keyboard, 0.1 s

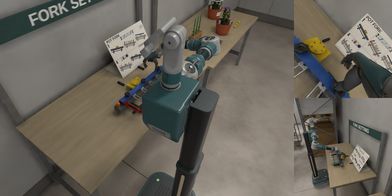R 27 964 1304, 0 100 0, -93 0 37, 63, tips 24 5 124, 24 83 125, 6 83 125, -10 40 66, -21 39 59. Base. Camera 1074, 0 70 71, 100 0 0

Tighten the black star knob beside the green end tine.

> d3 f1 w6 x10 thumb 0 2 0
